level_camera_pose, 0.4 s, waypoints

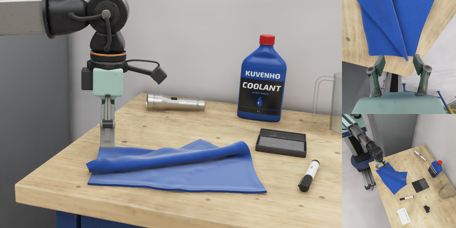R -104 305 820, 0 100 0, 12 0 -99, 70. Camera 381, 1 30 95, 100 -5 0
R474576455500600500512500401070

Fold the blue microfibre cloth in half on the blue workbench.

R506577483500600500557500418070
